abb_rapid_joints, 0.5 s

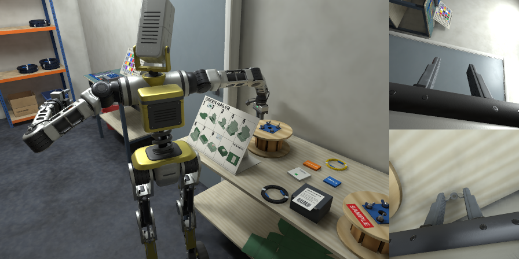R joints 39 88 -80 55 115 -56 51, 245 -695 854, 1 0 -100, 100 -5 1, 33. L joints -52 57 47 120 -26 20 4, 419 394 1129, 91 -41 0, 0 0 100, 50. Torso joints 480. Base. Camera -1119 223 1620, 84 -29 -46, -34 -94 -2
T_ROB_R: MoveAbsJ [38.7,88.3,-79.6,55.0,115.3,-56.3,51.5], vmax, fine, tool0;
T_ROB_R: g_MoveTo 32.7;
T_ROB_L: MoveAbsJ [-52.1,56.9,46.8,119.7,-26.0,20.0,4.3], vmax, fine, tool0;
T_ROB_L: g_MoveTo 49.9;
Set_torso [479.8];
Set_base [0.0,0.0,0.0];

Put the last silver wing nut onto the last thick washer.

T_ROB_R: MoveAbsJ [41.8,98.2,-77.5,65.7,112.4,-61.4,38.4], vmax, fine, tool0;
T_ROB_R: g_MoveTo 0.0;
T_ROB_L: MoveAbsJ [-52.4,57.0,47.3,119.8,-26.0,20.0,4.5], vmax, fine, tool0;
Set_torso [478.2];
